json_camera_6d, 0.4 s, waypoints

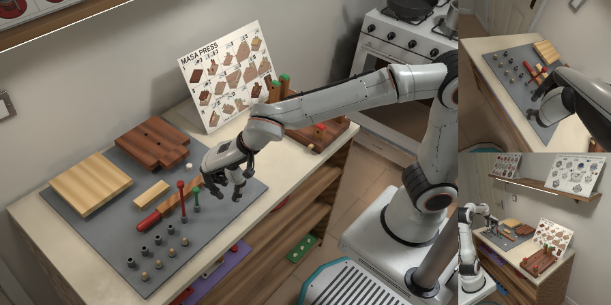R -6 118 1150, 15 73 66, -93 -12 35, 10, tips 21 44 176, 22 89 178, 9 62 106, -14 57 94, -30 56 85. Base. Camera 1070, 1 -71 -71
{"arm": {"position": [-0.006, 0.118, 1.150], "rotation": [-0.339, 0.670, -0.660, -0.928, -0.125, 0.350], "gripper": 0.010, "thumb": [0.021, 0.044, 0.176], "index": [0.022, 0.089, 0.178], "middle": [0.009, 0.062, 0.106], "ring": [-0.014, 0.057, 0.094], "little": [-0.030, 0.056, 0.085]}, "base": [0.000, 0.000, 0.000]}

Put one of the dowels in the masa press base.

{"arm": {"position": [-0.105, 0.205, 1.087], "rotation": [-0.274, 0.680, -0.680, -0.958, -0.132, 0.255], "gripper": 0.010, "thumb": [0.021, 0.044, 0.177], "index": [0.022, 0.090, 0.178], "middle": [0.009, 0.062, 0.105], "ring": [-0.014, 0.057, 0.094], "little": [-0.030, 0.056, 0.085]}, "base": [0.000, 0.000, 0.001]}
